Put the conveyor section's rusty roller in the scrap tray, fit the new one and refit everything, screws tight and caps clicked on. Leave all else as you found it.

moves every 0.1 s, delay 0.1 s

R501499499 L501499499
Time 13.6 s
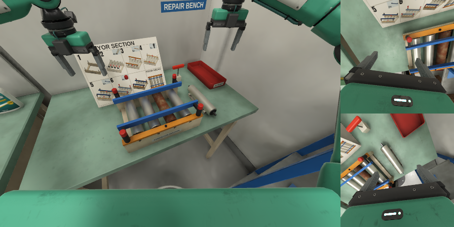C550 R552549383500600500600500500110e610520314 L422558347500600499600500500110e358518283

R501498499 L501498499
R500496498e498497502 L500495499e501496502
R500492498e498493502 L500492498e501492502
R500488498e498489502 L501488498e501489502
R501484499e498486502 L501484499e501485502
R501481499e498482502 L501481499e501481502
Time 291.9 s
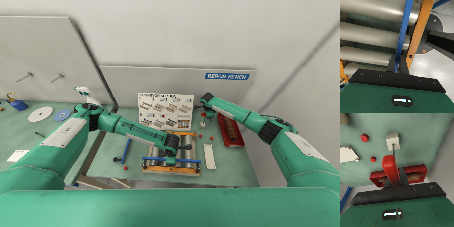C550 R579676384536593498506500600015e609602309 L500677308500600500493500400011e413593324

R499504499
hold
hold
R499504498
R499511498
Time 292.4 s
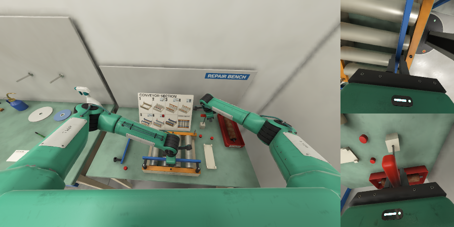C550 R579678384536593498506500600015e608603309 L500677308500600500493500400011e413593324

R499517499
R499519499
R499517499
R499512499
hold
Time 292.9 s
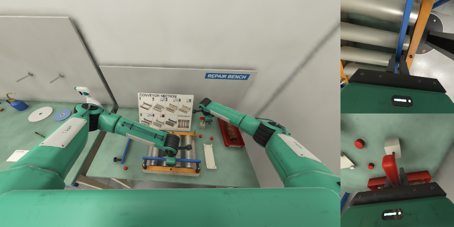C550 R579688384536593497506500600015e605607309 L500677308500600500493500400011e413593324

hold
R499500498
hold
R499500499499500500515 L499500499500500500514
hold
hold
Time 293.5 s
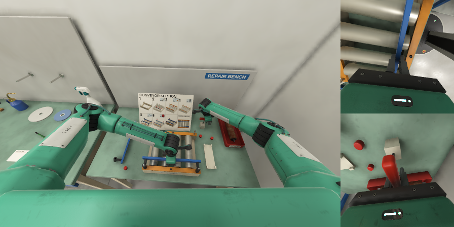C550 R579688384536593497506500600025e604607309 L500677309500600500493500400021e413593325

hold
R499497498 L499498499
R497491498 L499491499
R495483499 L499483499e499488504
R494472500 L497477501500498500500
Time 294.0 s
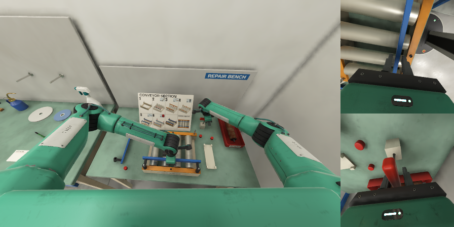C550 R578687384536593497506501600030e604607309 L499676309500600500493500400025e413593325

R495463499 L492476503500496501500
R497459498500499500500 L483483508501491503500
R499459496499496500500 L474493513501485504500
R500469492495488501500 L464503519501480504500
R501479488492479503500 L456509524501476505500
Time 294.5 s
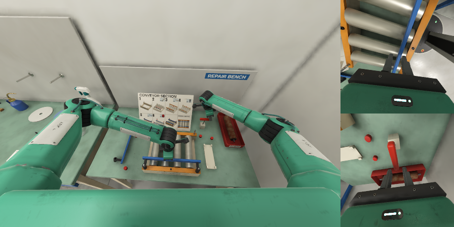C550 R577670384536593498503501600030e609600310 L493667312497600501506501400025e407587325

R501489484490473504500 L455512524502475506500e471498489
R500494483490471504503 L460512521503478506500
R501497483491471504500 L470510516503483504500
R501499483491471504500 L480507510502489503500
R501500483491471505500 L486504507501492502500
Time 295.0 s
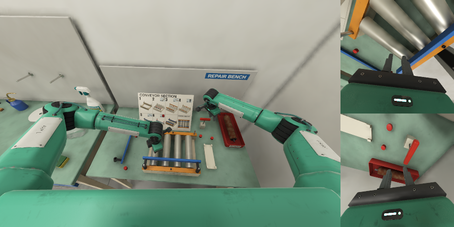C550 R577664377531595498458515589033e619596306 L473672324488599501544507410025e393586319

R501500483492471505500 L487504506501493502500
R501499482492470504500 L480507511502489502500
R500499483492470504500 L471511516503484503500
R500499483493470504500 L461515521504479505500e485500491
R500500483494470504503 L456518523505476506500
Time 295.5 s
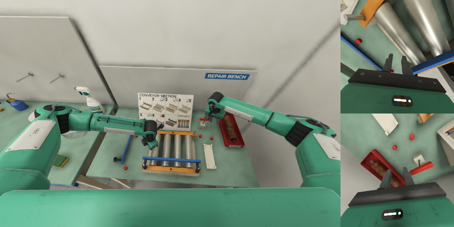C550 R578664368524597498416521550033e626593301 L462676330483599501561512422025e386587316

R501500483494470504500 L454519525507475506500
R501499483494470504500 L454519525507475506500
R501499483494470504500 L456517525507476505500
R501499483495469504500 L455518524508476505500e492505492
R501499483495469504500 L457517523509477505500
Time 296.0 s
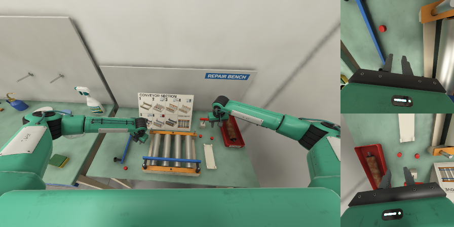C550 R578664360517598499402517496036e633589296 L439686344472596502587526457025e379590310

R501499483496470504500 L462515521508479505500
R501500483496469504500e509492492 L470512516506484504500
R500500483497469504500e509492492 L481507510504490502500
R501499484497470504500e509493491 L491503504503495501500
R501499483497469504503
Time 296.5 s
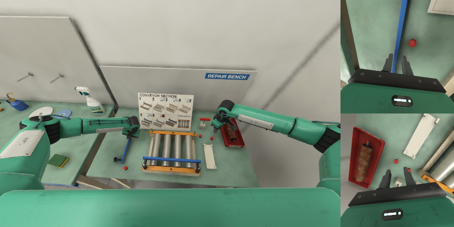C550 R579664351510599500419508442036e639585290 L422694354464593502593536491025e377592307

R501499483498469504500
R501499482499469504500 L500499499
R501499483499469504500
R501499484499470503500
R500500486500474503500
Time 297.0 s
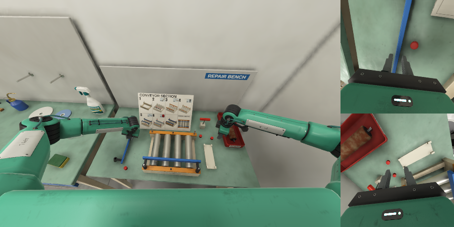C550 R579664342503600500464501407039e644582283 L421694354464593503593536493025e377593307

R500499488500480502500
R500499493500489501500
hold
hold
hold
